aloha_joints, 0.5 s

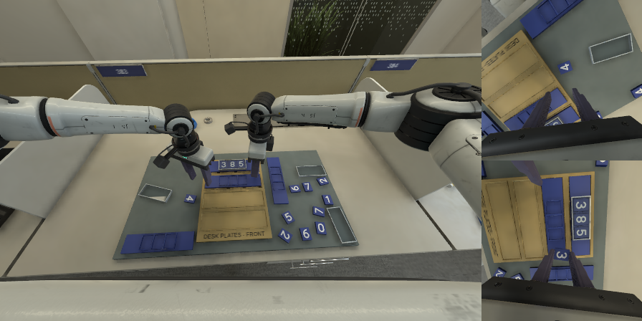R joints 87 16 -103 82 -91 76 165, 487 -53 82, 0 -1 -100, 99 -16 0, 37. L joints 91 34 -110 101 -93 71 44, 448 145 76, 0 0 -100, 39 92 0, 55. Torso joints 360. Base. Head 0 52. Camera 145 0 572, 61 0 -79, 0 -100 0
[1.587, 0.593, -1.912, 1.756, -1.623, 1.236, 0.767, 0.43, 1.518, 0.286, -1.799, 1.433, -1.588, 1.330, 2.884, 0.29, 0.360, 0.000, 0.000, 0.000, 0.001, 0.909]

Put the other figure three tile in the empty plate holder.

[1.607, 0.902, -1.944, 1.881, -1.658, 1.237, 1.623, 0.43, 1.466, -0.026, -1.786, 1.219, -1.593, 1.336, 2.794, 0.26, 0.361, 0.000, 0.000, 0.000, 0.000, 0.908]
